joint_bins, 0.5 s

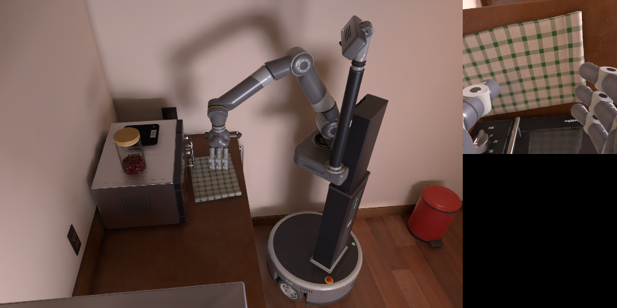R joints -45 24 11 97 -25 70 -88, 390 441 1083, 0 -1 -100, -59 81 -1, 96, tips 0 -63 176, 30 56 178, 0 56 178, -30 56 178. Torso joints 805. Camera -479 1373 2166, 50 -58 -64, -77 -64 -1

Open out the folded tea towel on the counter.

112 156 133 117 125 109 117 119 128 137 128 128 121 128 128 121 128 128 121 128 128
